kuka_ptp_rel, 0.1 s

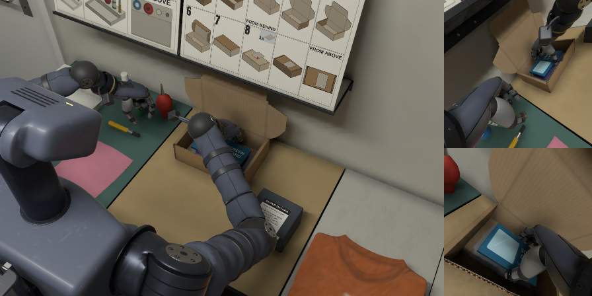R joints 47 8 -56 84 13 -84 53, 605 7 49, 1 0 -100, 100 0 1, 76, tips 16 3 125, 21 95 126, 4 95 125, -12 93 121, -28 93 108. L joints 45 58 -46 109 68 -59 13, 539 222 127, 0 -14 -99, -87 50 -6, 16, tips 15 -25 124, 15 -68 125, 7 -43 74, -10 -40 66, -21 -39 60. Torso joints 688. Base. Camera -189 -482 1135, 56 34 -76, 50 -87 -2

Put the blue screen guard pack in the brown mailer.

R: PTP_REL {A1 0.06, A2 0.01, A3 0.04, A4 0.09, A5 0.05, A6 -0.12, A7 -0.03}
R: GRIP(80.5)
R: SET_thumb({thumb_x 0.2, thumb_y -1.8, thumb_z 0.9})
R: SET_index({index_x 0.0, index_y 1.3, index_z 0.7})
R: SET_middle({middle_x 0.0, middle_y 1.0, middle_z 0.0})
R: SET_ring({ring_x 0.0, ring_y 1.9, ring_z -0.1})
R: SET_little({little_x 0.0, little_y 2.0, little_z 0.0})
L: GRIP(15.7)
